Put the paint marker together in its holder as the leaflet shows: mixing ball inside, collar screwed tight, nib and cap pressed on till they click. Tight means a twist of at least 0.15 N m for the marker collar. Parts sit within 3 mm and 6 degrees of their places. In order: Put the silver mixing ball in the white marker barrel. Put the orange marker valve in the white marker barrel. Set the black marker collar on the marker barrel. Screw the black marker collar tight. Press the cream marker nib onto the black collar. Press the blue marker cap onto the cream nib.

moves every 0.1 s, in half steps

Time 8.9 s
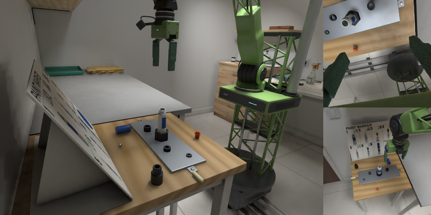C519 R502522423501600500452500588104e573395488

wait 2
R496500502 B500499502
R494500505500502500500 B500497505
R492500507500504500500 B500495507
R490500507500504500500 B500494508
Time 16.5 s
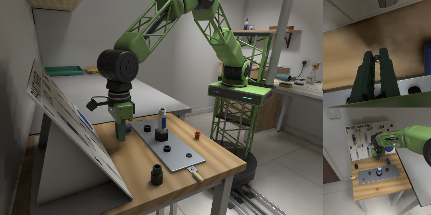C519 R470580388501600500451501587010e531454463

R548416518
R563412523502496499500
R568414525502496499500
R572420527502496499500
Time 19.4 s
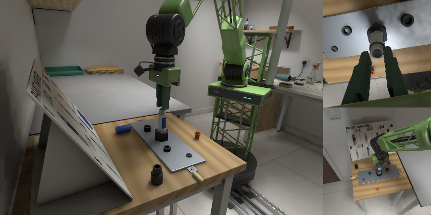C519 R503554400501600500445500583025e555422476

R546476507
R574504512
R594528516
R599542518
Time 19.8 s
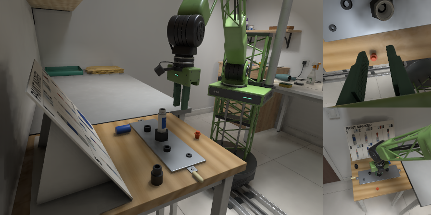C519 R520556403500600500445500583030e564416477

R596556517
R587564521
R561564517
R538554510
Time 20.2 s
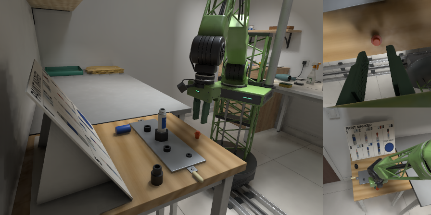C519 R536568407500600500445500583030e571417472

R516530504
hold
R500500500
hold
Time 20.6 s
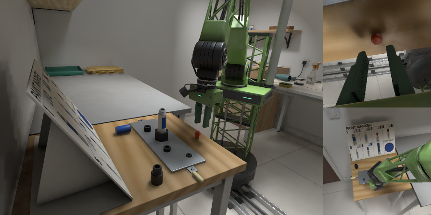C519 R538572407500600500445500583030e571418471

hold
hold
R489518497
R481534495
R484538496
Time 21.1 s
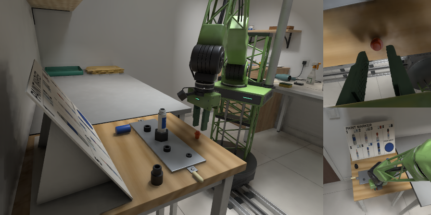C519 R537575407500600500445500583030e569421468

R493528500500500500486
R498518501
R500510500
hold
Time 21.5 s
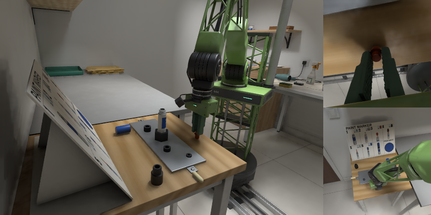C519 R535581407501600500445500583016e567424466

R500500500500500500491
hold
hold
hold
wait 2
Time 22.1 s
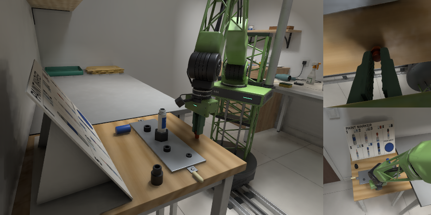C519 R535581407501600500445500583013e567424466

R496476500500496500500
R490450499500492500500
R474430495500488500500
R454426490500482500500
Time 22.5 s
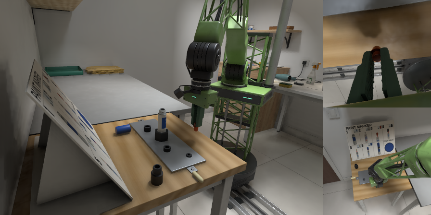C519 R532571406500600500440500580013e568419471

R438422490500482500500
R430426488500482500500
R426432486500482500500
R425438484500482500500
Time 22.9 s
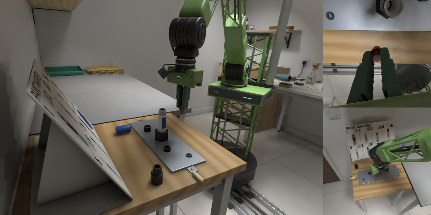C519 R517555403501600500429500570013e564416478

R430450484500482500500
R438468486500482500500
R455494492500482500500
R474516495500486500500
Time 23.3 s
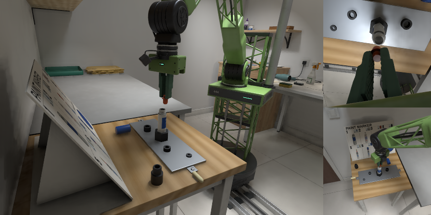C519 R505547401501600500421501561013e558418479

R487520498501492502500
R496510500
R500502500
hold
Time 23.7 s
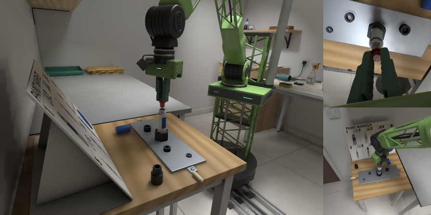C519 R502550400501600501418500557013e556420477

hold
hold
R502502499
R503506498
R502514499
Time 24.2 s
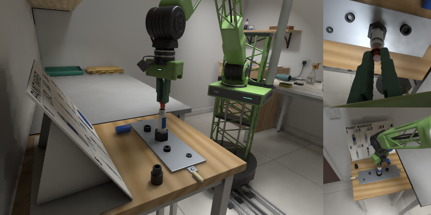C519 R503551400501600501418500557013e556420477

R500520500
R500524500
R500522500
R500514500
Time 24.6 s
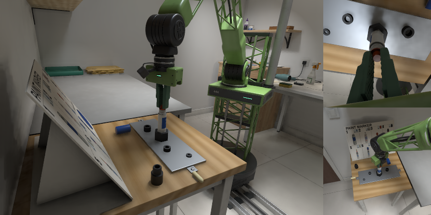C519 R502556400501600501418500557013e555422475

hold
hold
hold
R500502500500500500514
R500500500500500500509
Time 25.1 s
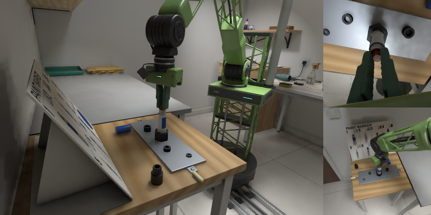C519 R503556400501600501418500557015e555423475

hold
hold
hold
hold
R498482501499490498528
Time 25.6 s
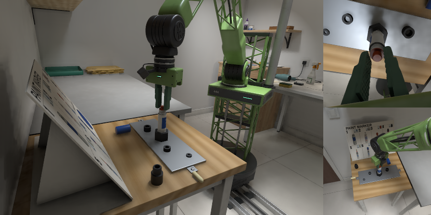C519 R503555400501600501417500556022e555422475

R498464497499478498500
R497466476500464500500
R497480453500452500500
R493498430500448500500
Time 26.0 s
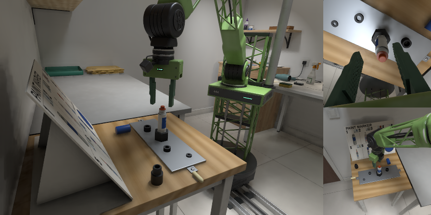C519 R501549393501600501404501528050e556423474

R493508414498448501500
R494522404500448500500
R497528404500446500500
R497536404498446501500
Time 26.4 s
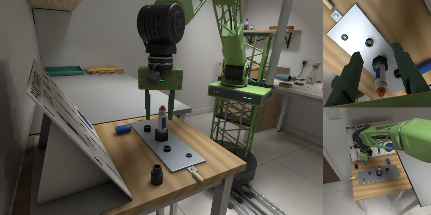C519 R500554372501600501401501487050e554437461

R498540406498448501500
R496544411498448501500
R496548419498448501500
R498548438498448501500
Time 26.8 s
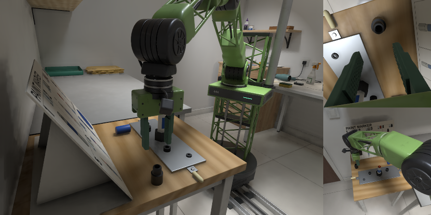C519 R499564352500600501414501449050e552456447

R500544461498452501500
R500524484500470500500
R500506496
R500500500
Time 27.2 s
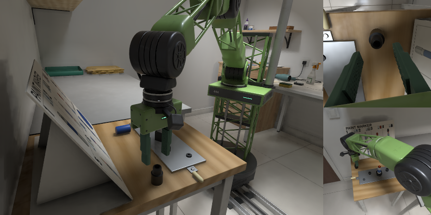C519 R499568349500600501425501434050e552463443

hold
R500504500
R501516495
R504534491
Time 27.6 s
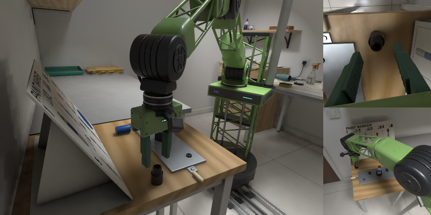C519 R499570348500600501425500434050e551464443

R503548493
R502554499498500501489
R500552500
R501540497
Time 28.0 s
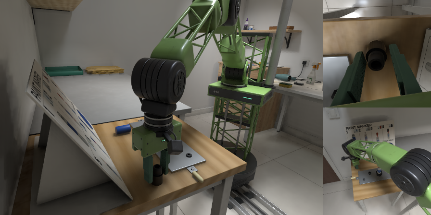C519 R500582348499600501425500434039e551470440

R501520497
hold
hold
R500500500500500500481
hold
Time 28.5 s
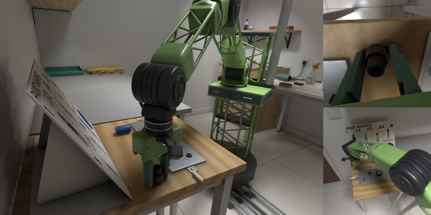C519 R500584347499600500425500434037e550471439

hold
hold
hold
hold
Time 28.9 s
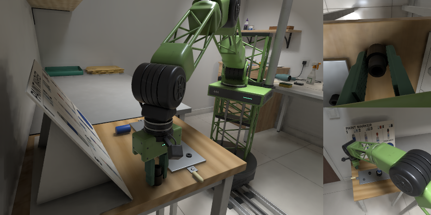C519 R500584347499600500425500434029e550471439

R499476505498484501500
R498450513498466504500
R499432538495454508500
R504430561496446509500
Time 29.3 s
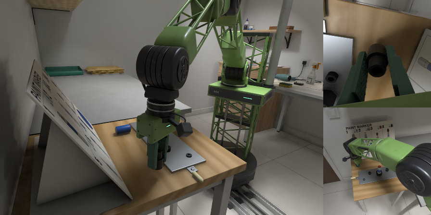C519 R500573353496600497446495416029e552461444

R504426577497442511500
R505430583500440512500
R503438587500440512500
R502442590500440512500
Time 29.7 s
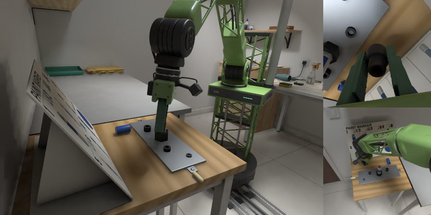C519 R501558371489599492491491401029e557436460

R502448594501440513500
R506452596502442515500
R505458595504442514500
R504470584504442514500
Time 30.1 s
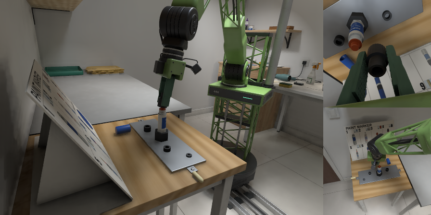C519 R502548392483597486537493407029e562417477

R501494560505444516500
R500512535506452515500
R498526513505472509500
R499526503
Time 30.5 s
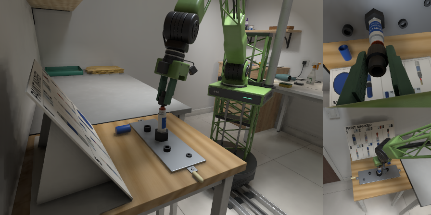C519 R502551399479596484562500422029e563413482

R500516500
hold
R500498500
hold
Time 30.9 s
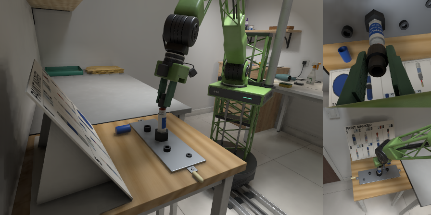C519 R502552399479596484562500421029e562414481

R500502500
R503506501
R503512501
R498510497
